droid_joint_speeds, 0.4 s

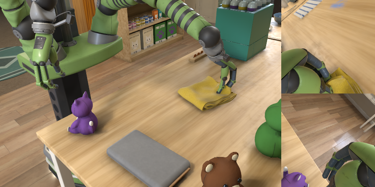R joints -15 12 -18 112 -46 53 87, 544 -354 218, -12 23 -97, 43 -87 -26, 43, tips 15 12 146, 23 69 144, 7 70 144. L joints -21 73 -36 50 -15 60 88, 822 203 28, -5 -15 -99, -30 -94 16, 10, tips 15 -31 147, 22 -53 140, 6 -58 141. Torso joints 438. Camera 1297 -665 613, -64 56 -53, 69 72 -6

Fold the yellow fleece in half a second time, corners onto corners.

[0.00, 0.00, 0.00, 0.00, 0.00, 0.00, 0.00, 0.63, 0.000, 0.000, 0.000, 0.000, 0.000, 0.000, 0.000, 0.000, 0.000, 0.07, 0.00, 0.05, -0.07, 0.04, 0.04, -0.07, 1.00, -0.002, 0.040, 0.003, 0.002, -0.014, 0.012, 0.000, -0.003, 0.004, 0.000]
